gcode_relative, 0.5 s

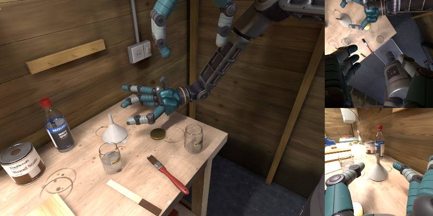R 842 -63 107, 51 86 -6, 86 -51 0, 102, tips 0 -67 232, 37 164 207, 0 64 235, -37 164 206. L 561 -127 435, 0 0 -100, -65 -76 0, 144, tips 0 88 232, 37 -85 234, 0 -85 234, -37 -85 234. Camera 244 362 604, 56 -60 -56, -76 -65 -7

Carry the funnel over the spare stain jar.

T1 G91 G1 X6.4 Y12.5 Z-5.6 A0.0 B0.0 C0.0 S57.7
T1 M100 (thumb) 0.0 17.9 0.1
T1 M100 (middle) 0.0 -19.3 0.1
T2 G91 G1 X-0.3 Y-0.1 Z0.2 A0.0 B0.0 C0.0 S145.1
